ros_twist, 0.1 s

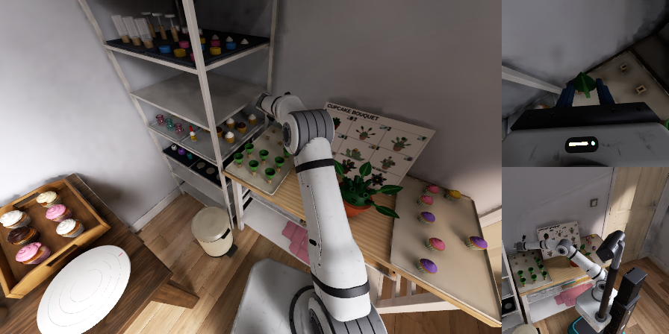R 814 298 161, 73 -23 -65, -52 -79 -31, 41. Base. Camera -2 177 641, 64 23 -74, 34 -94 0

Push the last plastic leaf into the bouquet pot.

twist: {linear: {x: -0.180, y: -0.129, z: 0.087}, angular: {x: 0.69, y: 0.11, z: -0.83}}
gripper: {position: 0.031}
cmd_vel: {linear: {x: 0.000, y: 0.000}, angular: {z: 0.00}}
